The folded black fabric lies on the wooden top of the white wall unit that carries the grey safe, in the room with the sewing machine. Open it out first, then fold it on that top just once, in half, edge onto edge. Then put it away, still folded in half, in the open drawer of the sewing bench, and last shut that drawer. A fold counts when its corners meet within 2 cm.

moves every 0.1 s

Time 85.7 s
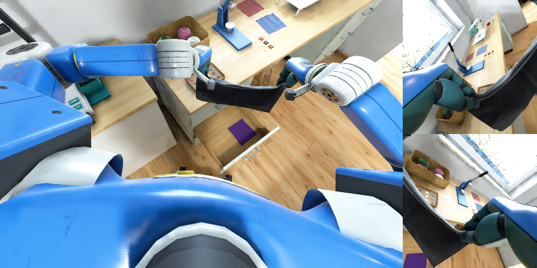C569 R566607337499598517495483598000t515538626i521551626m504549625e625586247 L501607348506598517464518409000t514462626i521450626m505449626e405569319

Le500455513
Le503454512
Le507454511
Le509456509
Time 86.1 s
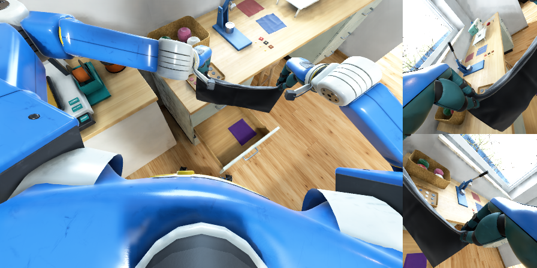C569 R566607337499599517496483598000t515538626i521551626m504549625e625586247 L501607348507598517464518409000t514462626i521450626m505449626e406551323

Re499500501 Le510460507
Le512461505
Le515459505
Le517460503
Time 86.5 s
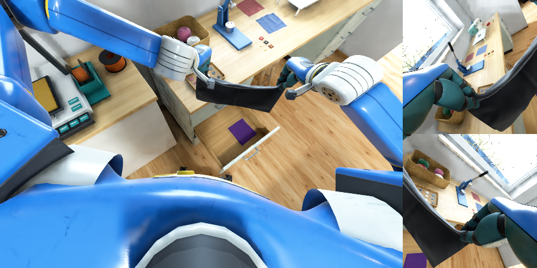C569 R566607337499599517496483598000t515538626i521551626m504549625e625587247 L501607348507598517464518409000t514462626i521450626m505449626e410535326

Le519460502
R501500499 L501500497e521467502
R505501501 L506501494500498500500e523481505
R510506503500499500500 L513506489499496500500e527499510
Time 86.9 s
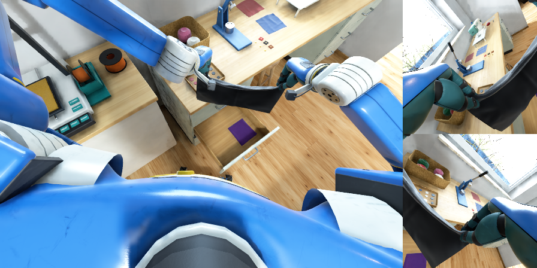C569 R567607337499598517495483598000t515538626i521551626m504549625e625586247 L502607347507598517464518408000t514462626i521450626m505449626e418522327

R518512507500497500500 L524512481498493501500e540513516
R525515510500497500500 L534515475498491501500e553519519
R530519512500497500500 L540519470498489501500e563527517
R532519512500496500500 L542519469498488500500e567530510
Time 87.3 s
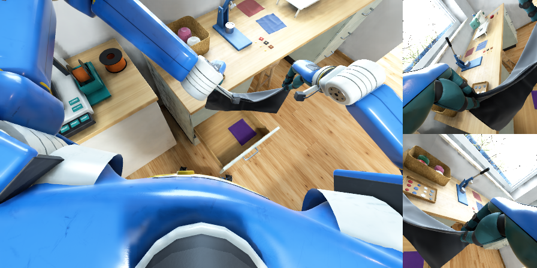C569 R576614341499599517492483598000t515538626i521551626m504549625e627584242 L514614339504599515475515404000t514462626i521450626m505449626e438529334

R532520512501496500500 L543520467498488500500e567533504
R532519512501496500500 L542520467498489500500e567525497
R530519512501496500500 L541520468498489500500e564525491
R529519512500496500500 L540519469498489500500e558527486
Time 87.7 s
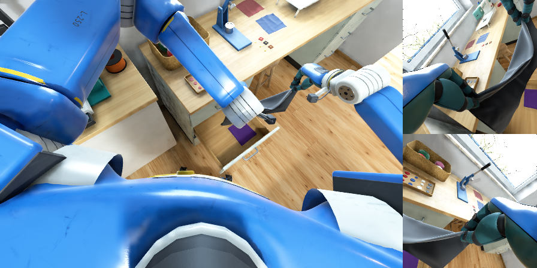C569 R589622347497598517486483597000t515538626i521551626m504549625e628582239 L532623326502599512492512401000t514462626i521450626m505449626e465540333

R528519512500496500500 L538519469498489500500e552532482
R526516512501497500500 L535517472498490500500e547528479
R520512508501498500500 L526513479498492500500
R512507504 L517507485499495500500
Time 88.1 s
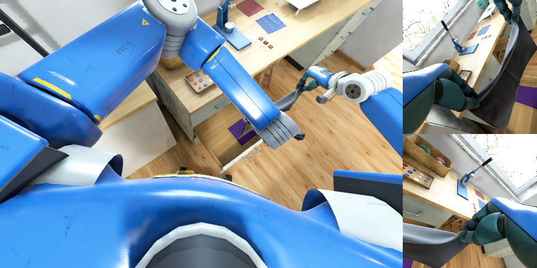C569 R599630352496598517481482597000t515538626i521551626m504549625e628580240 L546630315499600509506509401000t514462626i521450626m505449626e483552326

R505501502500499499500 L507502493
R500499500 L501500497
hold
hold
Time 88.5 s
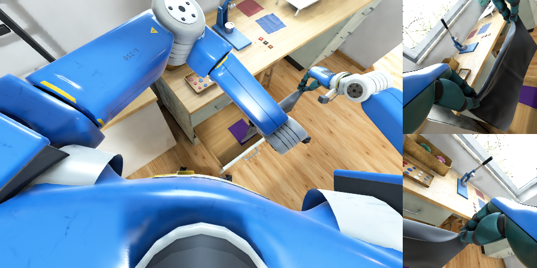C569 R601631353497598517480483596000t515538626i521551626m504549625e628580241 L548631313499600509508509401000t514462626i521450626m505449626e485553325

hold
hold
hold
R499500499 L499500499
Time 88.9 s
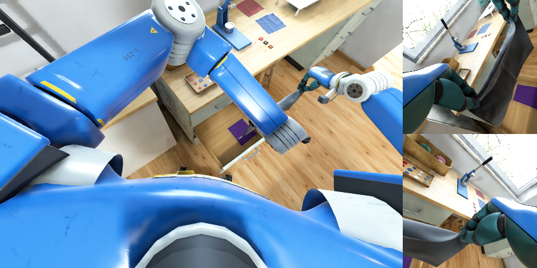C569 R601631352497598517480483596000t515538626i521551626m504549625e628580241 L548631313499600509507509401000t514462626i521450626m505449626e485553325

R499502499e500504501 L499503499e500504500
R498506499e501508501 L498506499e500508500
R498510499e501512501 L499510499e500512500
R499513500e500515501 L499513500e500515500
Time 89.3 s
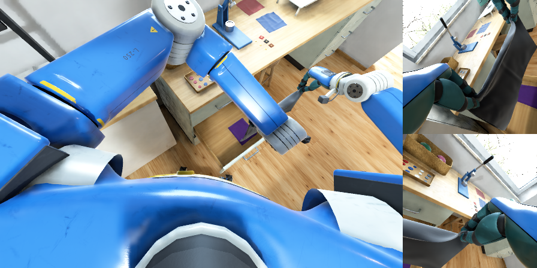C569 R601631352497598517480483596000t515538626i521551626m504549625e629580241 L548631313499600509507509401000t514462626i521450626m505449626e485553325

R499516500e500518501 L499516500e501518500
R499519499e500522501 L499520499e500521500
R499522499e500524500 L499523499e501524500
R499525499e499525500 L499525499e501526499
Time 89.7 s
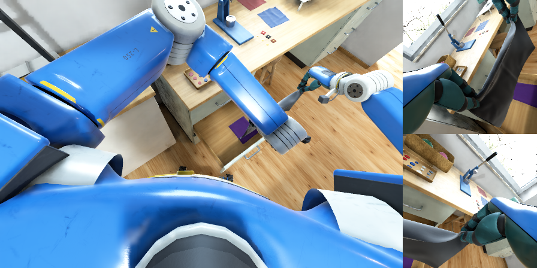C569 R601631352497598517480483596000t515538626i521551626m504549625e629580241 L548631314499600509507509401000t514462626i521450626m505449626e486553325

R499527499e498525501 L499526499e501526499
R499523499e499523500 L499524499e501524499
R499520499e500522501 L498521499e500522500
R499520499e500523501 L498520499e500522500
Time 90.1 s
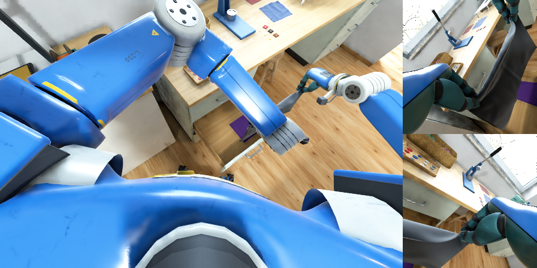C569 R601632352497598517480483596000t515538626i521551626m504549625e628580241 L548633313499600509507509401000t514462626i521450626m505449626e486554325

R498521499e500524501 L499521499e500523500
R498521500e500524501 L499522499e500524500
R499521500e500523501 L499521500e500523500
R499522499e500523500 L499522500e500523500
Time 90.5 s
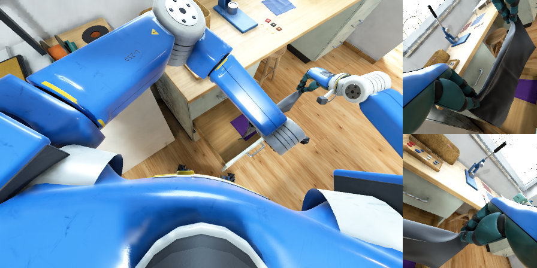C569 R601632353497598517480483596000t515538626i521551626m504549625e628580241 L548632314499600509507509401000t514462626i521450626m505449626e486554325

R499522499e500523500 L499522499e501524499
R499521499e500523500 L499522499e501524500
R499521499e500523500 L499521499e500523500
R499520499e500523500 L499521499e500522500
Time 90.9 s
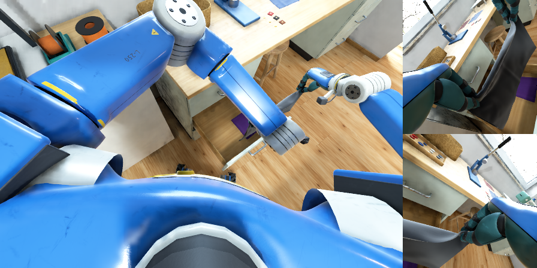C569 R601632353497598517480483596000t515538626i521551626m504549625e628580241 L548632314499600509507509401000t514462626i521450626m505449626e486554325

R499521499e499524500 L499522499e500523500
R499520500e499523501 L499521499e500522500
R499520499e500521501 L499520499e500522500
R499520499e500521501 L499520499e500522500
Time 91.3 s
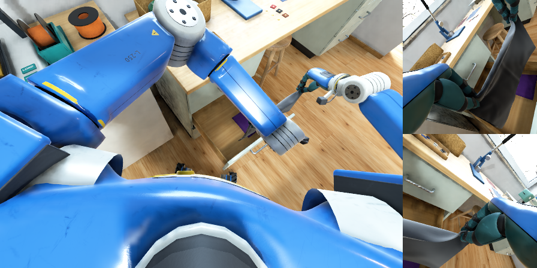C569 R601633353497598517480483596000t515538626i521551626m504549625e628581241 L548633314499600509507509401000t514462626i521450626m505449626e486554325

R499519499e500521501 L499519499e500521500
R499519500e500522501 L499519500e500521500
R499519500e500522501 L499519500e500521500
R499519499e500522500 L499520500e500522500
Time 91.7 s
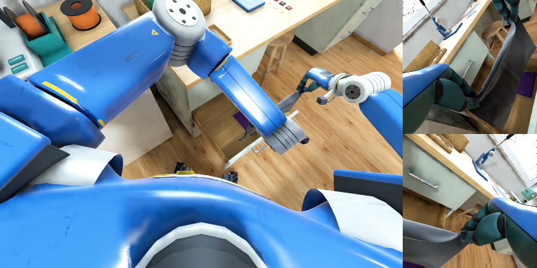C569 R601632353497598517480483596000t515538626i521551626m504549625e628581241 L548632314499600509507509401000t514462626i521450626m505449626e486554325

R499520499e500522500 L499521499e501522500
R499522499e500523500 L499523499e501524500
R499521500e500523501 L499521499e500523500
R499520500e500522501 L499520499e500522500
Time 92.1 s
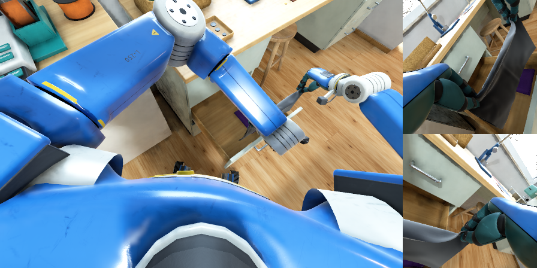C569 R601632353497598517480483596000t515538626i521551626m504549625e628580241 L548633314499600509507509401000t514462626i521450626m505449626e486554325

R499520499e500522500 L499520499e500522500
R499520499e500523500 L499521499e500522500
R499521499e500524500 L499522500e500523500
R499522499e500524500 L499523500e500524500
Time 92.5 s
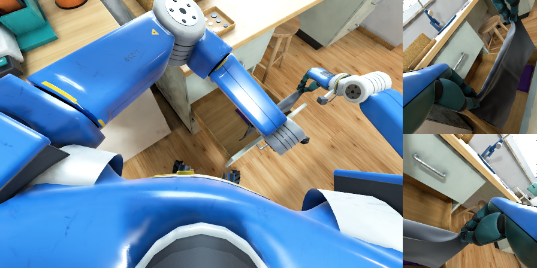C569 R601632353497598517480483596000t515538626i521551626m504549625e628580241 L548632314499600509507509401000t514462626i521450626m505449626e486554325

R499522499e500524500 L499522500e500524500
R499522500e500524501 L499522499e500524500
R499522500e500524501 L499522499e500524500
R499522500e500524500 L499522499e500524500
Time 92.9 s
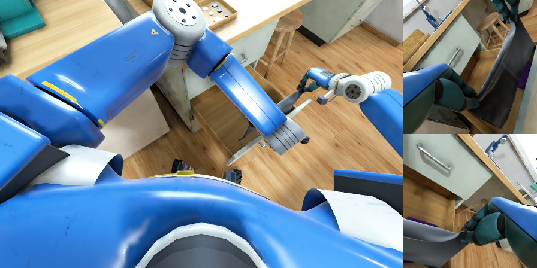C569 R601632353497598517480483596000t515538626i521551626m504549625e629580241 L548632314499600509507509401000t514462626i521450626m505449626e486554325

R499522499e500524500 L500522499e500524500
R499521499e500524500 L499521499e500523500
R500517499e501522500 L499518500e500521500
R500514500e501519500 L499515500e500518501
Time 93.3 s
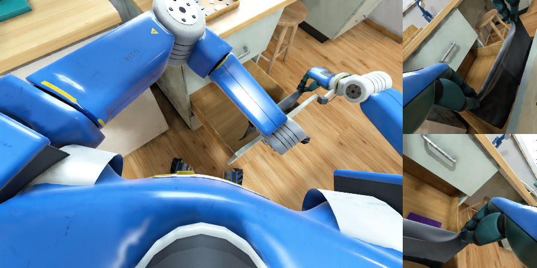C569 R601631353497598517480483596000t515538626i521551626m504549625e629580241 L548632314499600509507509401000t514462626i521450626m505449626e486553325

R499511500e501515501 L500511499e500514500
R499507499e500510501 L500508499e500510500
R499504499 L499504499
hold
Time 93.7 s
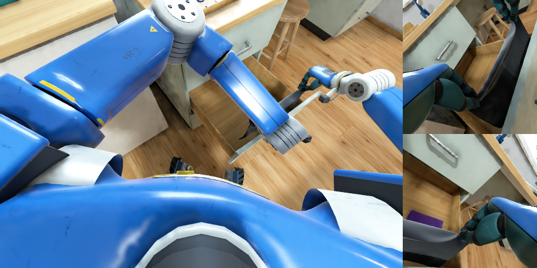C569 R601630353497598517480483596000t515538626i521551626m504549625e629580241 L548630314499600509507509401000t514462626i521450626m505449626e486553325

hold
L499500500
hold
hold
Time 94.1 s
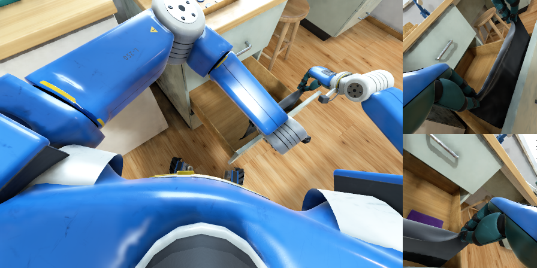C569 R601631353497598517480483596000t515538626i521551626m504549625e629580241 L548631314499600509507509401000t514462626i521450626m505449626e486553325

hold
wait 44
R499505500499501500500 L499505500500497500500
R498513501498502500500 L499513501500494500500
R497526503496503500500 L498526503501490500500
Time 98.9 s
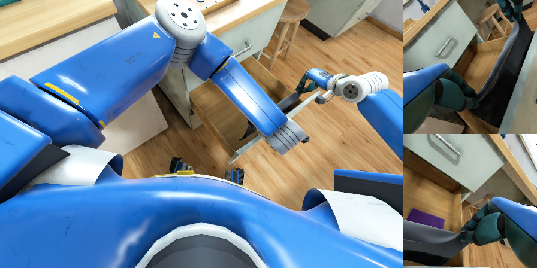C569 R601635353497599515482484597000t515538626i521551626m504549625e628581242 L548635314499600509513509401000t514462626i521450626m505449626e486555324

R495534507496504499500 L496534506501488500500e500540490
R491539511496503499500 L492539510501490500500e489550491
R487539516498502499500 L488540515500494499500e483542495
R484536522 L483537521501497499500e483525499
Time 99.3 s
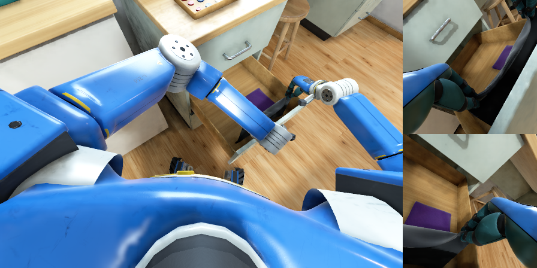C569 R597651358498599511486489598000t515538626i521551626m504549625e622590248 L545651319497600509525510404000t514462626i521450626m505449626e483571321

R481534525 L480534525e484513503
R479531527500500500500 L479532528500500500500
R478530527 L479532528499500500500
R478529528 L478532529498500499500
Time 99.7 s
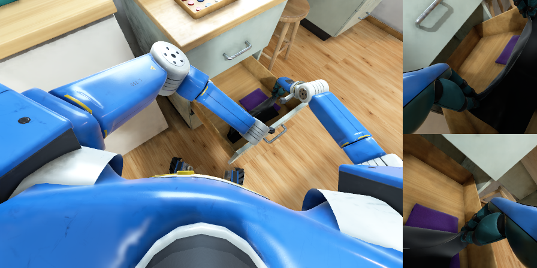C569 R589664369498599510485490598000t515538626i521551626m504549625e612598260 L537665330497600509525509404000t514462626i521450626m505449626e476576322

R479528528500500499500 L479531528497500498500
R480528527499500499500 L479531528496500499500e483509502
R480528526 L480530527497500499500e486509500
R482524524 L482527523498500499500e489510498
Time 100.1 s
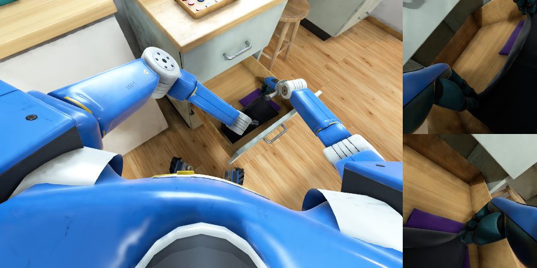C569 R581677380498600509485491599000t515538626i521551626m504549625e599602274 L529678341499600504525504403000t514462626i521450626m505449626e469581323

R484521520 L484522520499500499500e491509498
R487517516 L487518516
R490514513 L489515514
R493508510 L492510510
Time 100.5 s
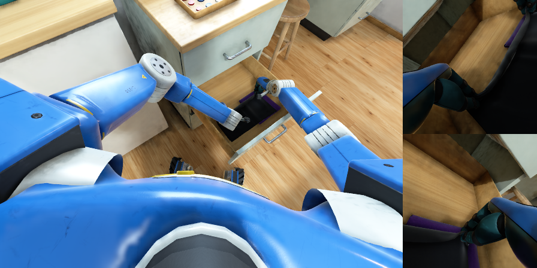C569 R577684386498600509485491598000t515538626i521551626m504549625e588601284 L524685347499600503525504403000t514462626i521450626m505449626e467584322

R495505506 L495505506
L498501503
L499500500
hold
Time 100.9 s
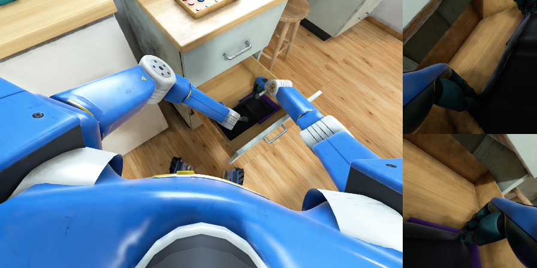C569 R576685388498600509485491598000t515538626i521551626m504549625e585601287 L523687349499600504525504403000t514462626i521450626m505449626e466585321

hold
hold
hold
L500498500
hold
L500498500
L500498500
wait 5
R498499501 L498501501499501500500
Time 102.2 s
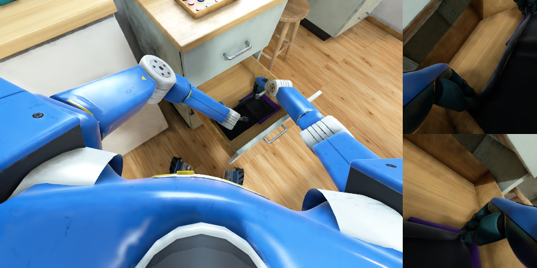C569 R576685388499600509485491598000t515538626i521551626m504549625e585601287 L523687349499600504525504403000t514462626i521450626m505449626e466585321

R497500502501501500500t502518494m501497498 L497503502
R497500502t501512495i499493497m500500498 Lt502487495i500506497m500502498
Rt501502498i500503500m500507500 L499500501t502498498i501493501m499495499
Rt500495499i500510500m500511500 Lt501505499i500490500m499491500
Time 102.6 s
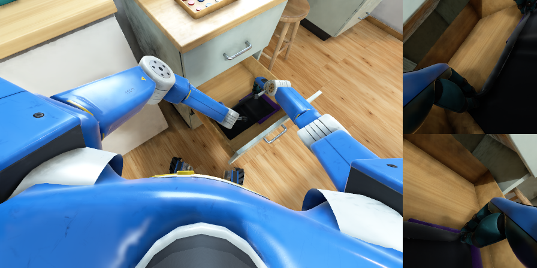C569 R575686388498600510486490599000t514537625i521551626m504553625e583601288 L522688350499600503525503403000t515461624i522446626m504446625e466585321

Rt501495499i500513501m500510501 Lt501507499i499490499m500491500
Ri500513500 Lt500507500
Ri500504499 Li500497500
hold
